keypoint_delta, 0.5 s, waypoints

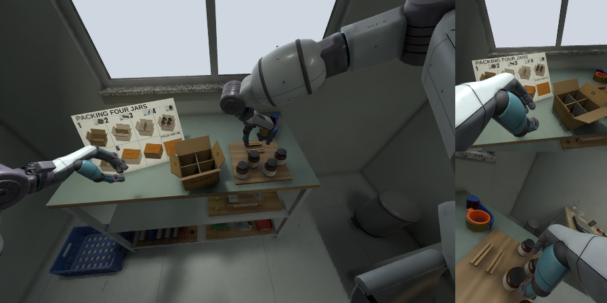R 130 483 527, -1 100 0, 100 1 9, 49, tips 21 11 153, 22 106 155, 8 54 93. L -353 431 324, 48 86 19, 27 6 -96, 21, tips 22 -37 153, 29 -79 155, 6 -78 154. Base. Head -14 46. Camera 1500, 0 72 70, 100 0 0

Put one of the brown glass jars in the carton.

R496501499508502500499500500t500502500i500497500m500500500 L497503500500500504502501495t500500500 B500500500 E500499
